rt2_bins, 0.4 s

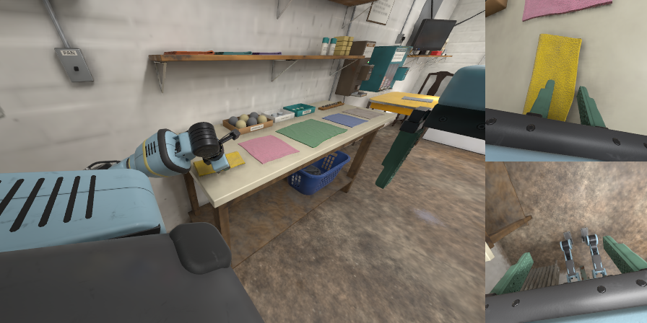R 430 41 1118, 0 0 -100, 0 -100 0, 110. L 428 537 903, 48 44 -76, -10 -83 -54, 36. Camera 191 73 1245, 48 69 -55, 82 -57 0

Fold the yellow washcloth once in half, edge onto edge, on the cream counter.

0 128 128 128 128 128 128 0 113 136 185 80 135 127 57
